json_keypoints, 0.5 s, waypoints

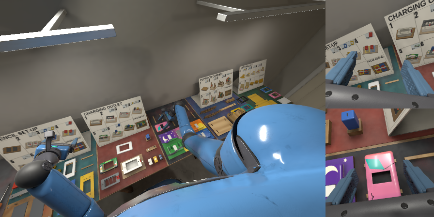R 557 -228 54, 0 64 -77, 100 0 0, 86. L 503 321 345, 83 8 -55, -25 -82 -51, 86. Base. Camera 101 -31 853, 58 -26 -77, -41 -91 0
{"right": {"points": [557.3, -305.7, 146.0, 503.9, -228.5, 54.3, 610.2, -228.4, 54.0]}, "left": {"points": [403.5, 311.5, 410.7, 489.9, 277.7, 317.9, 516.8, 365.1, 371.8]}, "base": [0.0, 0.0, 0.000]}

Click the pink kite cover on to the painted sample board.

{"right": {"points": [555.5, -305.8, 115.8, 502.4, -228.3, 24.1, 608.7, -228.4, 24.1]}, "left": {"points": [403.2, 311.3, 410.9, 489.6, 277.4, 318.2, 516.5, 364.8, 372.1]}, "base": [0.0, -0.1, 0.000]}
